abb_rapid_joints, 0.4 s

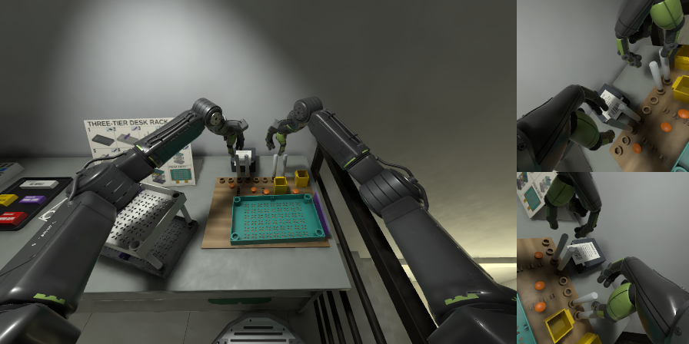R joints 74 14 -52 58 59 -71 -2, 668 -69 192, 0 0 -100, 82 57 0, 35, tips 15 22 124, 24 72 125, 6 72 125, -10 40 66, -22 39 59. L joints 79 21 -66 65 60 -67 19, 665 89 190, 0 0 -100, -93 38 0, 36, tips 15 -21 124, 24 -72 126, 6 -72 125, -10 -40 66, -21 -39 60. Torso joints 380. Base. Head 0 43. Camera 108 0 594, 73 0 -68, 0 -100 0
T_ROB_R: MoveAbsJ [74.4,14.3,-52.4,58.2,58.8,-71.2,-1.6], vmax, fine, tool0;
T_ROB_R: g_MoveTo 34.9;
T_ROB_R: Set_thumb [14.6,22.1,123.9];
T_ROB_R: Set_index [23.7,72.2,125.5];
T_ROB_R: Set_middle [5.9,71.7,124.9];
T_ROB_R: Set_ring [-10.1,40.1,65.9];
T_ROB_R: Set_little [-21.6,39.1,59.4];
T_ROB_L: MoveAbsJ [78.8,20.6,-66.4,65.1,60.3,-67.4,18.9], vmax, fine, tool0;
T_ROB_L: g_MoveTo 35.9;
T_ROB_L: Set_thumb [14.8,-21.1,124.5];
T_ROB_L: Set_index [23.7,-72.2,125.6];
T_ROB_L: Set_middle [6.3,-71.8,125.1];
T_ROB_L: Set_ring [-10.0,-39.9,65.7];
T_ROB_L: Set_little [-21.0,-39.4,59.6];
Set_torso [380.4];
Set_base [0.0,0.0,0.0];
Set_head [0.0,42.9];

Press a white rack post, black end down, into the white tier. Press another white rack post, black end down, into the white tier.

T_ROB_R: MoveAbsJ [72.3,14.5,-52.6,58.3,58.1,-69.4,-2.1], vmax, fine, tool0;
T_ROB_R: g_MoveTo 35.1;
T_ROB_R: Set_thumb [14.7,21.8,124.0];
T_ROB_R: Set_index [23.6,72.4,125.5];
T_ROB_R: Set_ring [-10.1,40.2,65.5];
T_ROB_R: Set_little [-21.5,38.7,59.0];
T_ROB_L: MoveAbsJ [77.0,20.8,-66.7,65.3,59.2,-65.8,19.2], vmax, fine, tool0;
T_ROB_L: g_MoveTo 35.5;
T_ROB_L: Set_thumb [15.0,-21.6,123.7];
T_ROB_L: Set_index [23.7,-71.9,124.9];
T_ROB_L: Set_middle [6.3,-71.9,125.1];
T_ROB_L: Set_ring [-10.1,-39.9,65.6];
T_ROB_L: Set_little [-20.7,-39.4,59.7];
Set_base [0.1,-0.1,0.0];
Set_head [0.1,42.9];
